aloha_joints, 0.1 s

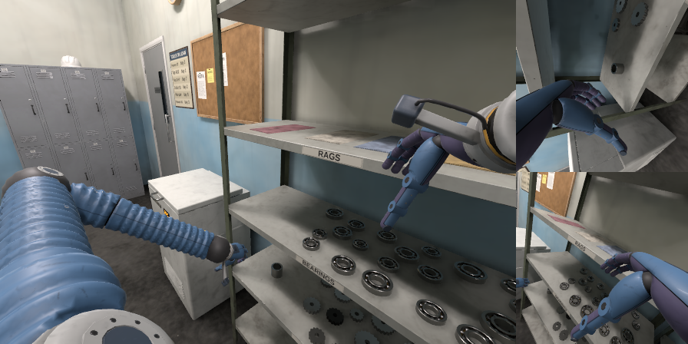R joints 122 24 -83 130 -116 65 -74, 429 197 1354, 14 49 -86, 87 35 34, 116, tips 15 -27 139, 23 111 142, 6 111 142, -11 112 137. L joints 50 101 -85 120 16 -46 48, 445 748 830, 0 57 -82, -100 6 4, 88, tips 15 10 141, 23 -93 143, 6 -93 142, -10 -94 137. Torso joints 414. Camera 59 77 1503, 60 73 -33, 77 -64 -1
[0.866, 1.756, -1.477, 2.094, 0.286, -0.806, 0.841, 0.76, 0.015, 0.010, 0.141, 0.023, -0.093, 0.143, 0.006, -0.093, 0.142, -0.010, -0.094, 0.137, 2.135, 0.420, -1.451, 2.277, -2.017, 1.130, -1.292, 1.00, 0.015, -0.027, 0.139, 0.023, 0.111, 0.142, 0.006, 0.111, 0.142, -0.011, 0.112, 0.137, 0.414]

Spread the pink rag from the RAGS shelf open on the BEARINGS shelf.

[0.867, 1.763, -1.450, 2.102, 0.339, -0.826, 0.795, 0.76, 0.015, 0.010, 0.141, 0.023, -0.093, 0.143, 0.006, -0.093, 0.142, -0.010, -0.094, 0.137, 2.135, 0.420, -1.451, 2.277, -2.018, 1.130, -1.292, 1.00, 0.015, -0.027, 0.139, 0.023, 0.111, 0.142, 0.006, 0.111, 0.142, -0.011, 0.111, 0.137, 0.414]
